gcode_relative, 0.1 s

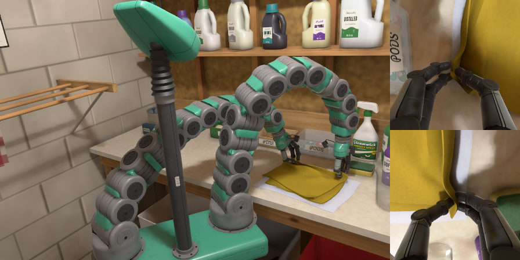R 42 -698 30, 0 -1 -100, 46 -89 1, 0, tips 0 -9 143, 12 7 144, -12 7 144. L 233 -604 36, -10 -43 -90, -48 81 -33, 0, tips 0 8 142, 12 -15 144, -12 -5 148. Camera -921 160 701, 91 -25 -34, -30 -95 -10

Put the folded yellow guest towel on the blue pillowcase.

T2 G91 G1 X0.5 Y-0.6 Z0.2 A0.0 B0.0 C0.0 S0.0
